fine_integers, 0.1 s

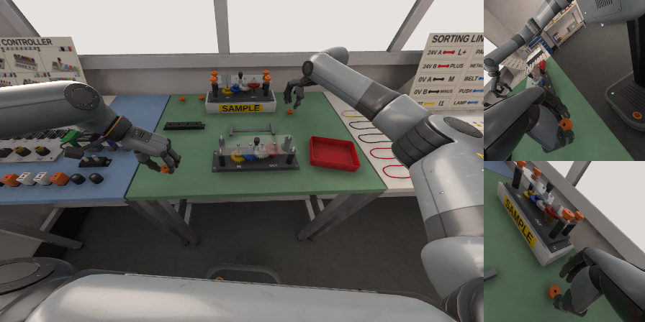R 776 -177 858, 0 0 -100, 88 48 -1, 33, tips 17 22 123, 26 71 125, 6 72 124, -13 40 67. L 395 251 861, 1 0 -100, -8 100 0, 20, tips 17 -29 123, 25 -65 125, 6 -66 124, -13 -41 58. Base. Camera 126 4 1249, 62 4 -78, 6 -100 0
77583,-17701,85756,-16050,-26974,72,3257,1652,2234,12332,2572,7114,12482,560,7168,12444,-1312,4038,6656,39523,25145,86091,-1272,31314,21,2014,1691,-2876,12299,2516,-6513,12454,560,-6567,12444,-1339,-4131,5767,0,0,0

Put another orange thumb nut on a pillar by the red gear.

77583,-17709,85769,-16047,-26976,72,3225,1662,2233,12334,2587,7118,12480,560,7095,12443,-1329,4035,6666,40716,21427,89018,-1272,31318,-20,550,1813,-3780,12080,2518,-6135,12365,560,-6021,12251,-1332,-4173,5728,0,1,2
